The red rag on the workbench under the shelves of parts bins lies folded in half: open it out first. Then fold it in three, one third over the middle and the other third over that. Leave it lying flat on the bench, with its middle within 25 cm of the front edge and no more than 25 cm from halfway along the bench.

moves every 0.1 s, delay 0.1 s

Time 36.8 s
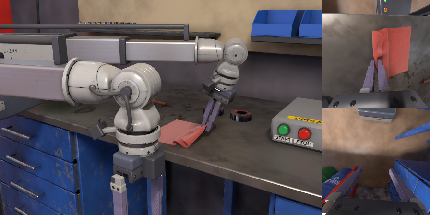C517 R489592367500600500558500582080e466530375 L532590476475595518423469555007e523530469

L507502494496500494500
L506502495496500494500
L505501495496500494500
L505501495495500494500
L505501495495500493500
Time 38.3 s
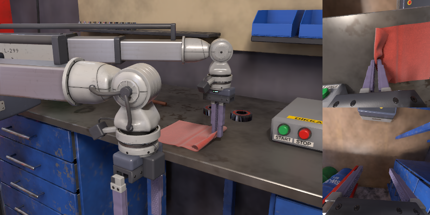C517 R489592367500600500558500582080e466530375 L539593471500600500419500558007e514530474

hold
R499501500 L499501500
R499505500e500506500 L499505500e500506500
R499507500e500508500 L499507500e500508500
hold
hold
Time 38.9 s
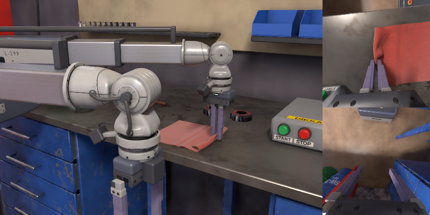C517 R489595368500600500558500582080e466532375 L539595471500600500419500558007e514532474

hold
hold
L501499499500500500505
L503499497499499500513
L504499496499499499500
L504499496499500499515
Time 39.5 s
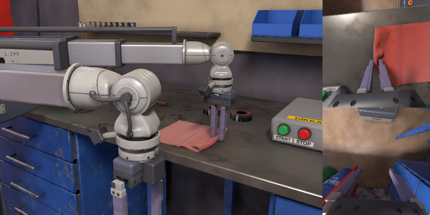C517 R489595368500600500558500582080e466532375 L540595470500600499418501557020e515532474

L505498495
L506498495499500499509
L506499495499500498500
L506498495499500498508
L506498495
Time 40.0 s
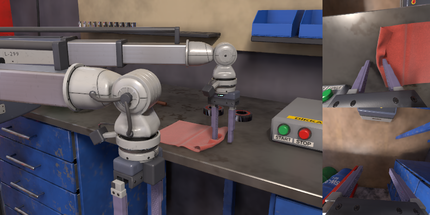C517 R489595368500600500558500582080e466532375 L543595468502600498418503558042e517532473

L505498495500500499505
L504498496500500499500
L503498496499500499500
hold
hold
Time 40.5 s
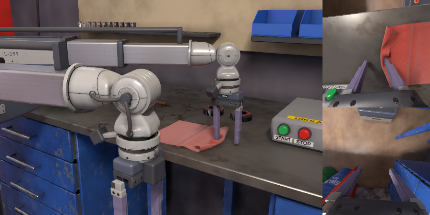C517 R489595368500600500558500582080e466532375 L546595466504600497418505558050e518532472

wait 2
L501498499
L504498497501500499500
L505499496
L505499496
L505498496
